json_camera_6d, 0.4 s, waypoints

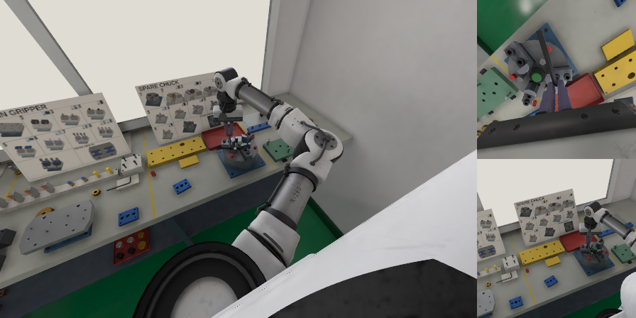R -41 -114 694, 0 66 75, -100 5 -4, 7. Base. Head -26 49. Camera 1461, 0 -66 -75
{"arm": {"position": [-0.041, -0.114, 0.694], "rotation": [0.063, 0.750, -0.658, -0.998, 0.046, -0.044], "gripper": 0.007}, "base": [0.000, 0.000, 0.000], "head": [-0.450, 0.849]}

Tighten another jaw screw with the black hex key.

{"arm": {"position": [-0.041, -0.110, 0.701], "rotation": [0.063, 0.750, -0.658, -0.998, 0.045, -0.044], "gripper": 0.000}, "base": [0.000, 0.000, 0.000], "head": [-0.450, 0.849]}
